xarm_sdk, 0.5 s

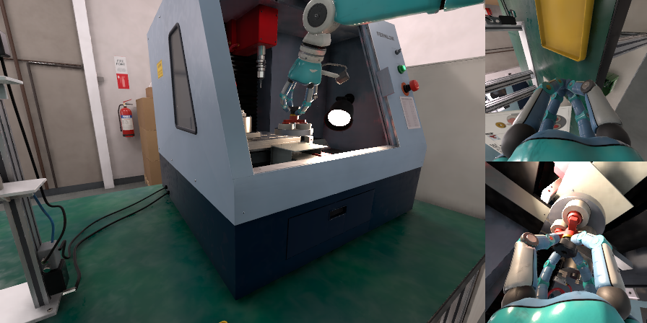R 572 -515 364, 42 -12 -90, 26 97 -1, 31, tips 0 -23 122, 19 0 123, 0 22 122, -22 0 122. L 264 167 53, 79 -4 -61, -47 -68 -56, 0, tips 0 5 122, 5 0 124, 0 -5 124, -4 0 124. Base. Head -34 14. Camera 154 -54 365, 80 -55 -25, -57 -82 0
right.set_servo_cartesian([571.7, -515.1, 364.5, -179.2, 25.7, 165.5])
right.set_gripper_position(208)
right.move_thumb(0.0, -22.7, 122.2)
right.move_index(19.2, 0.0, 122.7)
right.move_middle(0.0, 21.5, 121.8)
right.move_ring(-22.4, 0.0, 122.4)
left.set_servo_cartesian([264.1, 167.4, 53.1, -137.5, -34.0, -61.3])
left.set_gripper_position(0)
left.move_thumb(0.0, 5.1, 122.4)
left.move_index(4.7, 0.0, 123.5)
left.move_middle(0.0, -5.4, 124.0)
left.move_ring(-4.4, 0.0, 123.5)
base.move(0.0, 0.0, 0.0)
head.move(-34.4, 14.2)

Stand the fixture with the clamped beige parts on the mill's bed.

right.set_servo_cartesian([615.3, -517.2, 369.7, -178.9, 26.3, 161.6])
right.set_gripper_position(109)
right.move_thumb(1.0, 6.3, 104.1)
right.move_index(-20.8, 0.0, 88.7)
right.move_middle(7.0, -18.5, 86.8)
right.move_ring(11.6, 1.0, 101.4)
left.set_servo_cartesian([263.7, 167.9, 53.6, -137.5, -34.0, -61.3])
left.move_thumb(0.0, -24.3, 96.4)
left.move_index(-36.0, 0.0, 78.9)
left.move_middle(0.0, 36.4, 78.3)
left.move_ring(36.2, 0.0, 78.2)
head.move(-34.3, 14.2)
